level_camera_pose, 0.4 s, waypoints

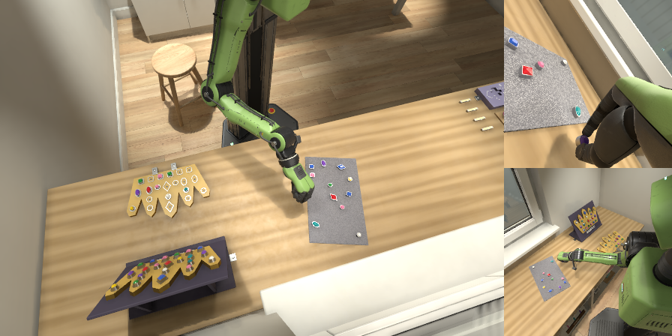R 162 824 266, -5 93 -37, 65 -25 -72, 4, tips 14 34 124, 16 60 125, 7 44 67, -10 41 59. Base. Camera 882, 0 91 42, 100 0 0
R540706316495593463565475428004t500500500i500500500m500500500r500500500 B500500500

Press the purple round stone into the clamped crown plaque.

R519706308501589455568466434000t500505499i501495499m500500501r500500501
